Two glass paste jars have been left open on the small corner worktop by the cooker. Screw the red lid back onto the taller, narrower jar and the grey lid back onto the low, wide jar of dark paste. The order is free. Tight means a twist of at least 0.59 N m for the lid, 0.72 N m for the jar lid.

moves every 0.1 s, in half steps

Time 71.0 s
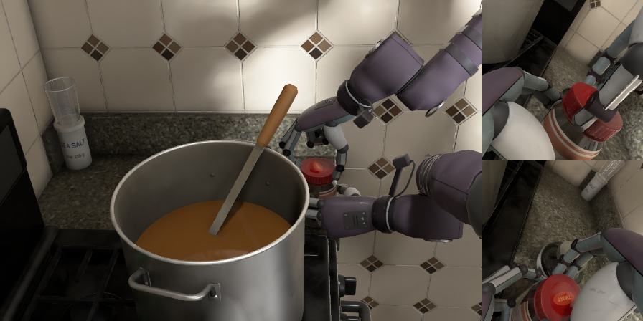C534 R523657470499600499407499538053t514509640i525575640m506580640r491536558l477535552e631557472 L523672472467535587594501535063t514496640i524419641m507417641r491464558l477464552e562596366

Lt501492500i499505500m500505500
Lt500501500i500499500m500499500
Lt500504500i500497500m500497500
Rt503539491m500482495 Lt500507499i500494499m500494499r500500501
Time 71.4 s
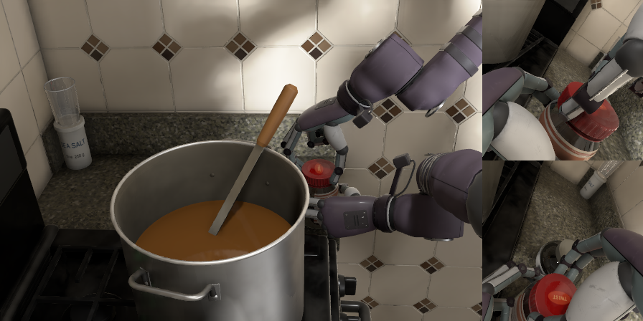C534 R523657470499600499408500539051t530509639i523575640m504576640r491536558l477535552e631557471 L523672472465535587593501537068t514499640i524417642m507415642r491464558l477464552e562596366

Rt496538491i498478494m501484495 Lt500519499i500483499m500483499r500500504l500502504
Rt493538491 Lt501515499i500487499m500489499r500504509l500502505
Rt491538491 Lt501509500r500503507l500502505
Lr500503509l500502505
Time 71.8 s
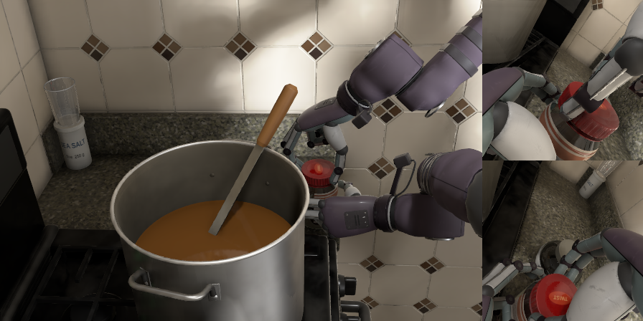C534 R523657470499600499408500540052t527509640i522575640m504576640r491536558l477535552e631557471 L523672472465535587593501537097t515514639i524403641m507403641r491467566l477466557e562596367

Rt492538491m502483495 Lr500502506l500502505
R501490498t492538491i499479494 Lt500499500r500501506
R501464498 Lr500500505
R501432498t494538491 L503496495
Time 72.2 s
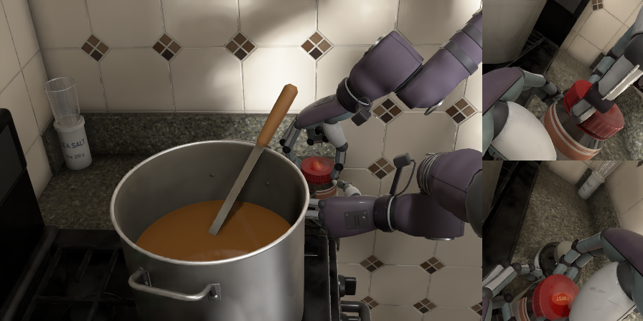C534 R523656470499600499408500540053t519509640i524575641m505579641r491536558l477535552e631557472 L523672472465535587593501537095t515513640i524403641m507403641r491468572l477468562e562596367

R498398499 L515490478l501500501
R490382502 L528484458r500500499
R464386512500502500500m500479493 L538478443r500500497
R436402523 L540474437
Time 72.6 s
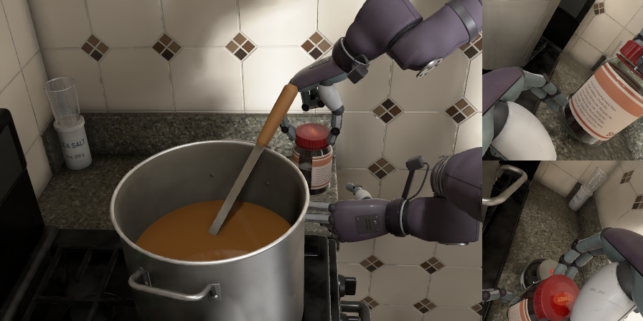C534 R519636472498600498409499541053t515509640i524574640m506579641r491536558l477535552e636557476 L528669466465535587593501537095t515513639i524403641m507403641r491468572l478468563e564593363

R410428533501504498500 L540476439r500500498
R394446539503504499500 L536478446
R388462542 L531482457
R384474545502504501500 L523484464
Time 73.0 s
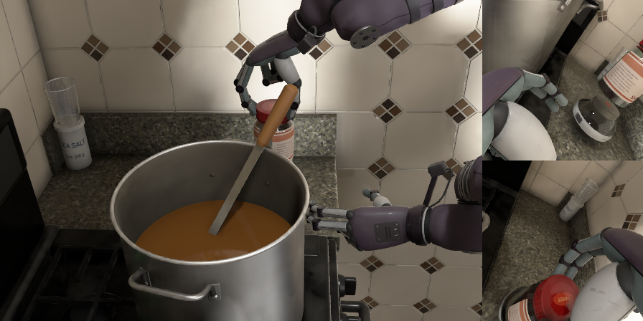C534 R501628479500600499409500542053t515509640i524574640m506579641r491536558l477535552e621558465 L533666457465535587593501538095t515513639i524403641m507403641r491468570l478468563e568586356

R385494548 L516490479
R387514549502504501500
R394538548
R398554547501504503500
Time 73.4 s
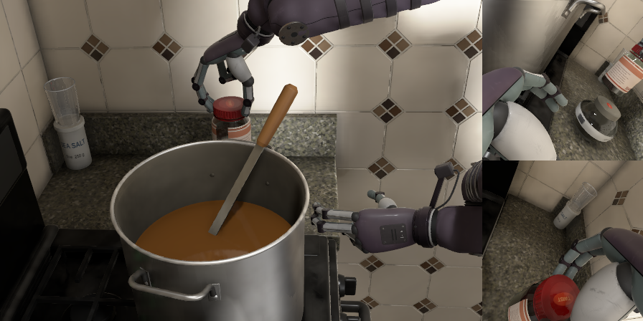C534 R481632487501600500410501544053t515509640i524574640m506579641r491536558l477535552e599568461 L535665455465535587593501538095t515513639i524403641m507403641r491468570l478468563e570584355

R404564546501504503500
R409568544501504503500
R419572537
R431572530
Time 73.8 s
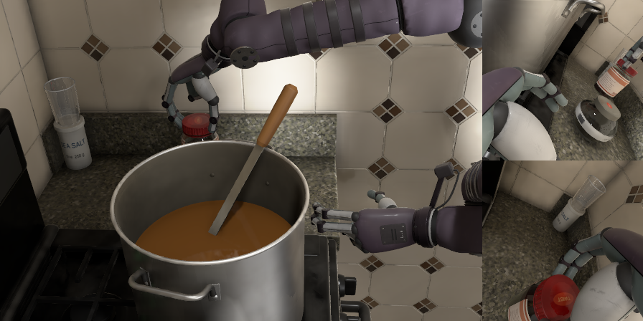C534 R466645494501600499411501546053t515509640i524574640m506579641r491536558l477535552e582583463 L535665455465535587593501538095t515513639i524403641m507403641r491468570l478468563e570584355

R446568521501502503500
R459558512
R471546506
R481532502
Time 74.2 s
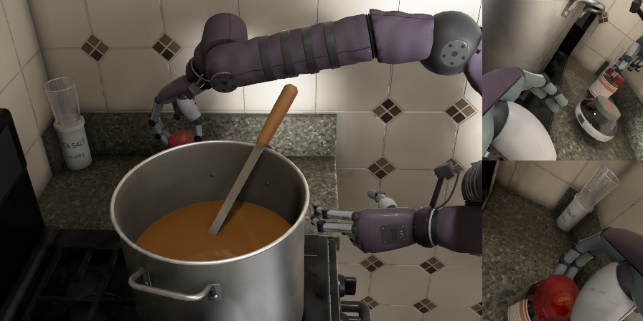C534 R458655497500600500411501546053t515509640i524574640m506579641r491536558l477535552e573594464 L535665455465535587593501537095t515513639i524403641m507403641r491468570l478468563e570584355

R490516502
hold
R502500501
hold
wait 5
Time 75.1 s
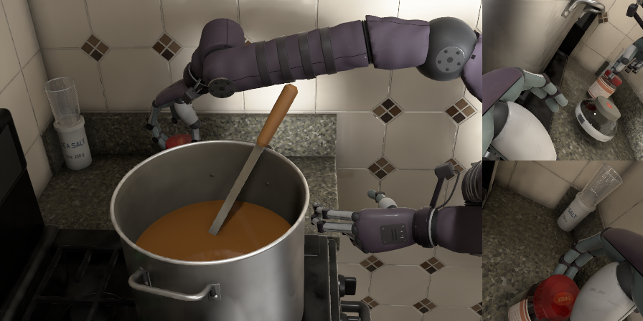C534 R457657497500600500411500546053t515509640i524574640m506579641r491536558l477535552e572597464 L535665455465535587593501537095t515513639i524403641m507403641r491468570l478468563e570584355

R503496499
hold
Ri498480495
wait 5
R503496499500498500500t500534494i497482496m500480494
R503500499500496500500t500516498i499492499m500491498
Rt500499500i500501500m500501500
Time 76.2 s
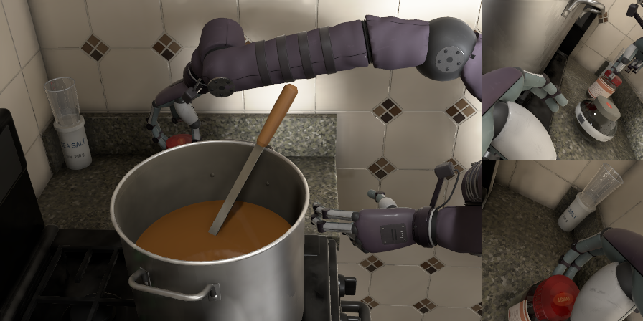C534 R457657497500600500411500546054t515508640i524574641m506579641r491536558l477535552e572597464 L535665455465535587593501537095t515513639i524403641m507403641r491468570l478468563e570584355

R503500499502496501500t501498500i500503500m500503500
R503498499502496501500t500497500i500505500m500505500
R505494498500494500500t500488500i500513500m500512500r500498504l500498503
R512470497t499480498i499520499m500516499r500497507l500498505
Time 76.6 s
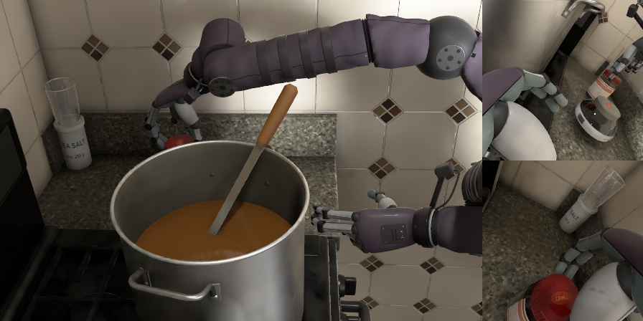C534 R457657497500600500410500544062t516504640i525579641m506583641r491536558l477535552e572596465 L535665455465535587593501537095t515513639i524403641m507403641r491468570l478468563e570584355

R526444497t500484499i499514500m500509500r500496508l500498505
R554428492t500495500i499505500m500502500r500499507l500499506
R581430492m500498500r500499505l500499505 L503498499
R598438488t500504501l500499504
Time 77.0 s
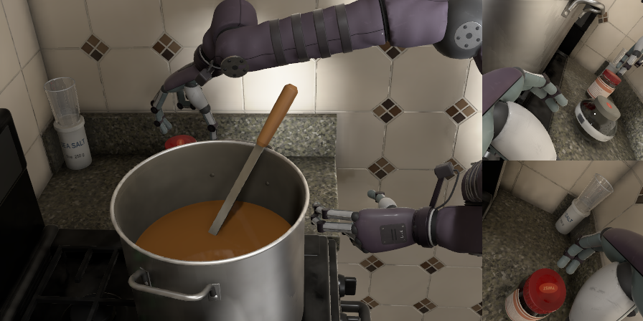C534 R465647496500600500409500542091t515488640i524594641m506594641r491533568l477532560e580586465 L535665455465535587593501537095t515513639i524403641m507403641r491468570l478468563e570584355

R602446490t500502500
R594452489r500500501
R582456490
R566464491
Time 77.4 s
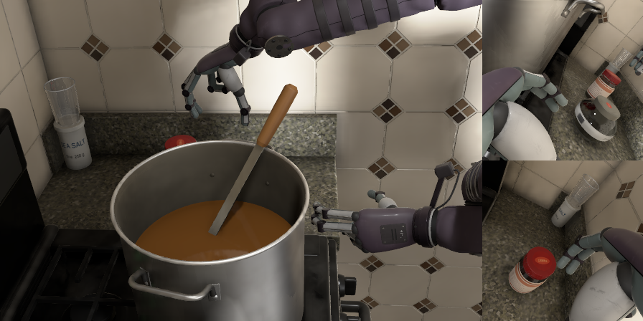C534 R481638494499600500409499542088t515490640i524594641m506594641r491532570l477532562e595571464 L535665455465535587593501537095t515513639i524403641m507403641r491468570l478468563e570585355

R552470493
R533480496
hold
hold
